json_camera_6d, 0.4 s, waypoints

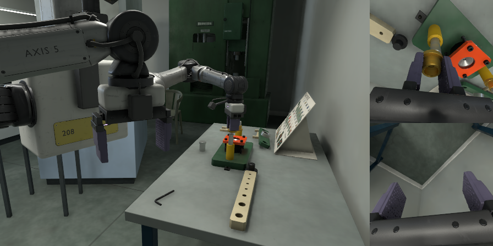R -85 40 431, -1 97 26, 87 -12 48, 94. L 202 15 1076, -1 97 26, -12 -26 96, 27. Base. Camera 1288, 1 -97 -26
{"right": {"position": [-0.085, 0.040, 0.431], "rotation": [-0.495, -0.229, 0.839, 0.869, -0.117, 0.481], "gripper": 0.094}, "left": {"position": [0.202, 0.015, 1.076], "rotation": [-0.993, 0.017, -0.120, -0.121, -0.256, 0.959], "gripper": 0.027}, "base": [0.000, 0.000, 0.000]}

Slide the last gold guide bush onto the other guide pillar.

{"right": {"position": [-0.085, 0.039, 0.430], "rotation": [-0.494, -0.228, 0.839, 0.869, -0.116, 0.481], "gripper": 0.094}, "left": {"position": [0.200, 0.017, 1.084], "rotation": [-0.990, 0.021, -0.142, -0.142, -0.260, 0.955], "gripper": 0.000}, "base": [0.000, 0.000, 0.000]}
